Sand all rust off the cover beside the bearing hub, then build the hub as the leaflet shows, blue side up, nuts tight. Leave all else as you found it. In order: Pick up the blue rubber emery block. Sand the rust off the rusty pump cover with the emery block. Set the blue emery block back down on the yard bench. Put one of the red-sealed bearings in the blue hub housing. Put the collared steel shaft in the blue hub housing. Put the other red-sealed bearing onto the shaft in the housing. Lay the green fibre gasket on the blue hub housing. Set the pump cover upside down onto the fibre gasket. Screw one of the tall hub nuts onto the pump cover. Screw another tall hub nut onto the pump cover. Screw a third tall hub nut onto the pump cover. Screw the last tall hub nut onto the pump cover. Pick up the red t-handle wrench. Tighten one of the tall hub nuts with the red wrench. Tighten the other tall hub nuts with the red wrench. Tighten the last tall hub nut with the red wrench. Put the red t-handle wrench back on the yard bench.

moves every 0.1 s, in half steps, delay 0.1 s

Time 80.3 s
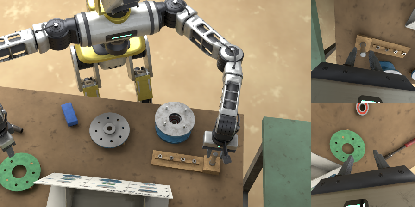C558 R383893450501600501439500579060e360848517 L570892446500600500401500513036e582844517

R420534458500514502500 L502516500
R429532460500512502500 L500516500
R441526465500510502500 L498514500
R457518473500508500500 L498510500
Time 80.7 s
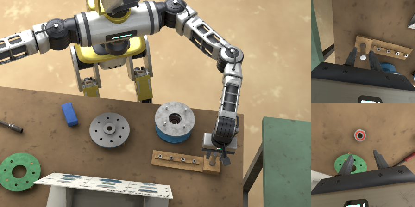C558 R366899442500600501448499585060e362850512 L570895446500600500401500513036e582845517

R470512478498506500500 L500506500
R484506488 L500504500
hold
hold
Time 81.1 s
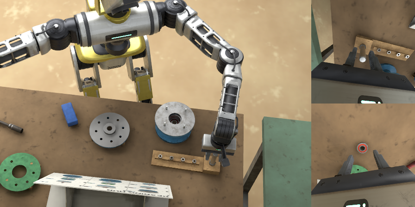C558 R361901438501600501451500587060e363850510 L570897446500600500401500513036e582846517

hold
hold
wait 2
R498506500500500500497
R498514500 L502500500
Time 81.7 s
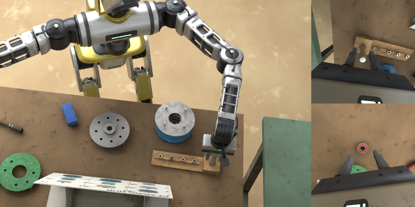C558 R361902438501600501451500587060e363850510 L570897446500600500401500513036e582846517

R499522498500500500507
R499526496
R497528497
R496530499
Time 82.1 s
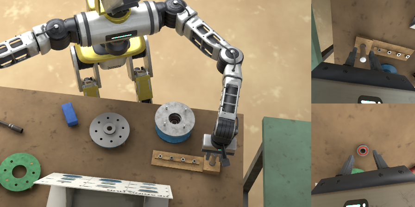C558 R360907438501600501451500587057e363851510 L571897446500600500401500513036e583846517

R496528499
R498524500
R498518500
R498512500
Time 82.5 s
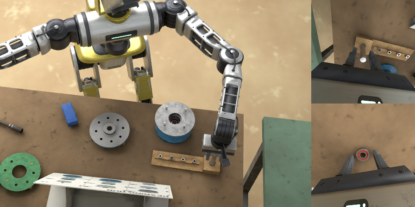C558 R360912438501600501451500587057e363852509 L571897446500600500401500513036e583846517

R500506500
hold
R500500500
hold
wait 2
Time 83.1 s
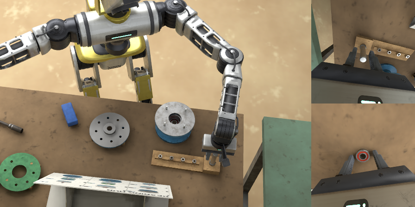C558 R360913437501600501451500587057e363852509 L571897446500600500401500513036e583846517

R500500500500500500460 L500500500500500500464
R500500500500500500460
R500500500500500500460
R500500500500500500490
R500500500500500500490
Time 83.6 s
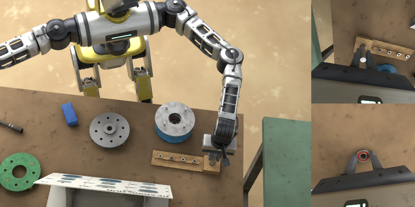C558 R360913437501600501451500587039e363852509 L571897446500600500401500513016e583846517

R500500500500500500490
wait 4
R502480500500498500500 L500488500
R503460503500494500500 L500476502
R511446507500490500500 L500468502
R520442511500488500500 L500468500
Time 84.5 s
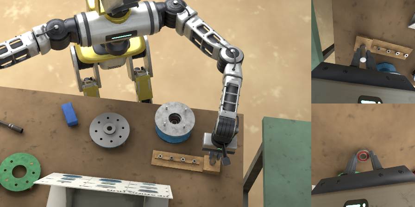C558 R361906438501600500447500585039e363851510 L571893446500600500401500513016e583844517

R540446520500486500500 L500468500
R559456529502486500500 L500470500
R570464534502484500500 L500466502
R574472534500484500500 L500458502
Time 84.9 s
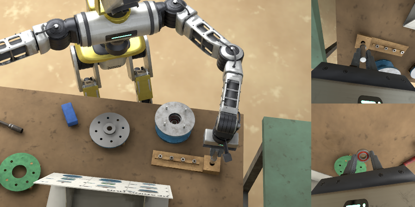C558 R370897442500600501440499580039e361850513 L571887446500600500401500513016e582842517

R575474537500484498500 L497448505
R575472537500484498500 L491444512
R578470535500484498500 L479452526
R582472536502484499500 L468464539e523480524
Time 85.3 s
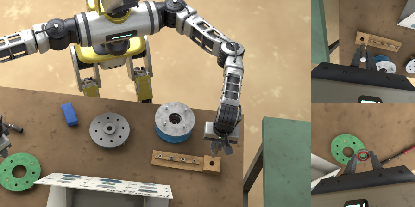C558 R388890451500600500429500571039e360848517 L568876449500600500401500513016e583837518

R584478535502482500500 L457474551
R585482533500482500500 L451480556
R584486529500482498500 L451482558
R584486527500480498500 L453484558
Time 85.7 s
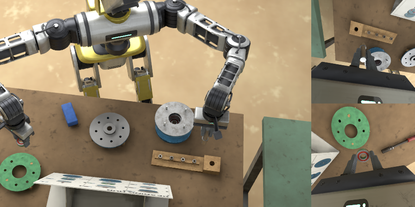C558 R404886457500600500422499562039e361848514 L560872459500600500401500513016e587835522

R586486525500478500500e522494460 L452490560e510500509
R586488525500480500500 L450496562e516496518
R585488525500480498500 L450500562
R584490527502480499500 L450500562
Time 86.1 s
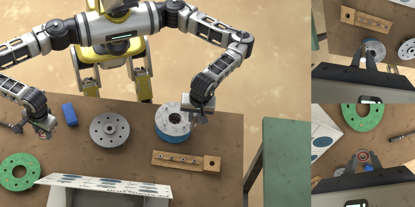C558 R424883463500600500412500548039e367847503 L548870473500600500401500513016e592834528

R584490527502478500500 L452502560
R585488523500478500500 L455504557
R586488525500480498500 L464512545
R586490525500480498500 L477520527
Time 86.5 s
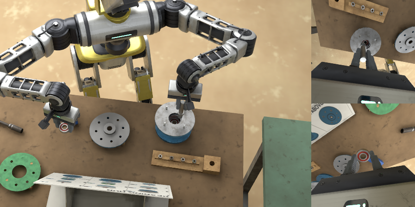C558 R440881468499600501406499535039e374846495 L540871484500600500401500513016e593835529

R588490526500480500500e564486448 L488526514
R586490527500480500500e567474454 L495526505e501506502
R576490525500482500500 L498516501
R563490520500484498500
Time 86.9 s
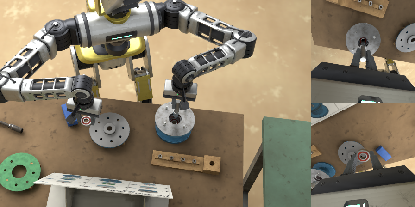C558 R460879474499600501402499520039e391842481 L537876487500600500401500513016e594836529

R549492512500488498500
R535494509499492498500
R519498505498496500500
R506500501500498500500
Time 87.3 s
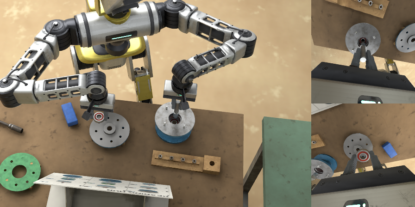C558 R468878476500600500401500513039e398841478 L537876487500600500401500513016e594836530

hold
hold
L500506500
L500514498
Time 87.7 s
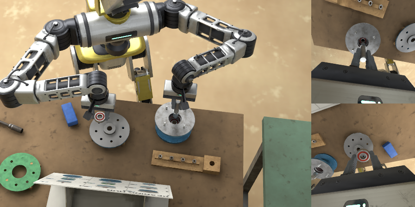C558 R468878476500600501401500513039e398841478 L537877487500600500401500513016e594837529

L500520498
L500524498
L500526498
L501528496
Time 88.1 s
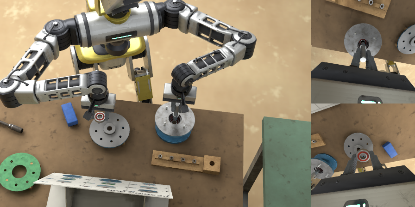C558 R468878476500600501401500513039e398841478 L537882486500600500401500513016e594839529

L500526498
L500522498
L500516498
L500512500
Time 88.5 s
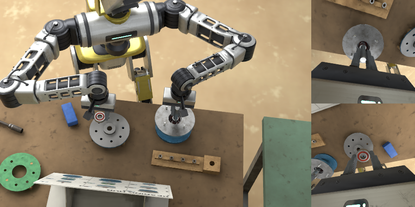C558 R468878476500600501401500513039e398841478 L538887486500600500401500513016e594841529

hold
hold
L500500500
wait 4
L500500502
L499502504
L499502506
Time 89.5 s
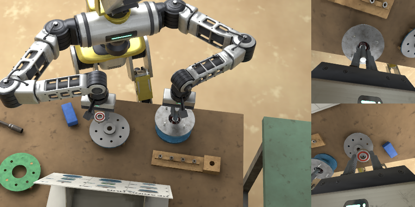C558 R468878476500600501401500513039e398841478 L537888486500600500401500513016e594842529

hold
L500504502
L500504500
L500506500
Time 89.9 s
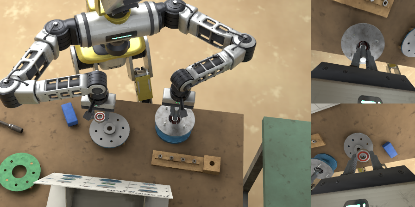C558 R468878476500600501401500513039e398841478 L537888487500600500401500513016e595842529

L500506500
L500508502
L500508502
L500508500
